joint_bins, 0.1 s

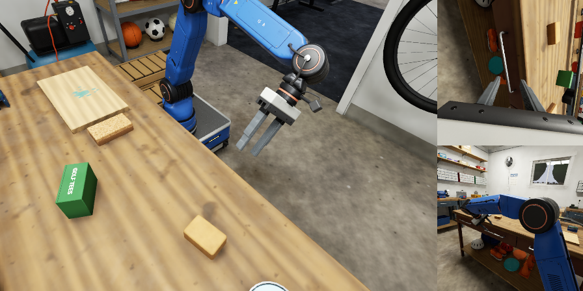R joints 4 20 81 -42 82 22, 979 -297 169, -5 -66 -75, -29 -71 64, 56. Camera 1265 -701 691, -49 48 -73, 67 74 4

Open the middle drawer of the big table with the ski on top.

126 131 128 120 125 118 112
